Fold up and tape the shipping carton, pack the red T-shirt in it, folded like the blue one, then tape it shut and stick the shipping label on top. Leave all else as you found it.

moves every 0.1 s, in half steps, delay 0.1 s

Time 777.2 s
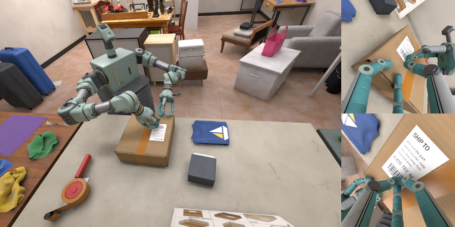C545 R468657390540590516410542491000t500492647i504501647m494501647e375616376 L479656408485547413491412454029t500522647i520489647m481489647e505656521

R496510478
R496510478
R496510478
R496510478
R496510478
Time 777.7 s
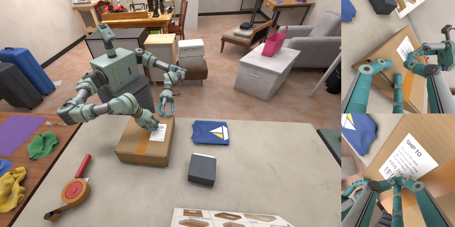C545 R467657386540590516410542491000t500492647i504501647m494501647e374616376 L479656408485547413491412454029t500522647i520489647m481489647e505656521

R496510478
R497510476 Li500492501
R495510475 Lm499488502
R495510475
R495510475
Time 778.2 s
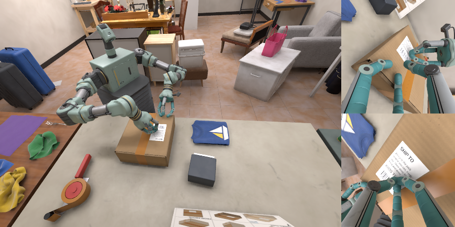C545 R467657382540590516410542491000t500492647i504501647m494501647e374616376 L479656408485547413491412454029t500522647i520489647m481489647e505656521

R497510476
R498510474
R496510473 Li499492500
R496510473
R496510473 Lm499488501
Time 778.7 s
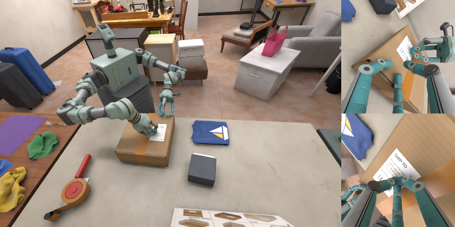C545 R466657377540590516410542491000t500492647i504501647m494501647e374616376 L479656408485547413491412454029t500522647i520489647m481489647e505656521

R497510472
R499510477 Lm498488501
R498510484
hold
hold
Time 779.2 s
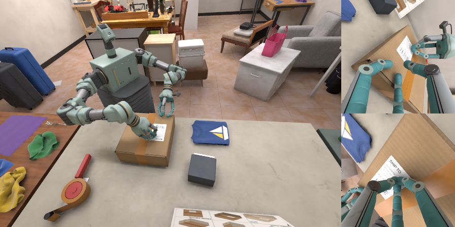C545 R466657373540590516410542491000t500492647i504501647m494501647e374616376 L479656408484547413491412454028t500522647i520489646m481489647e505656521

Lm498487501
Li499492501
L499518502
R499506497 L499516502
R499502497 L501512503
R499494497 L499504504
R498484499 L500496507
R496470502 L501484513
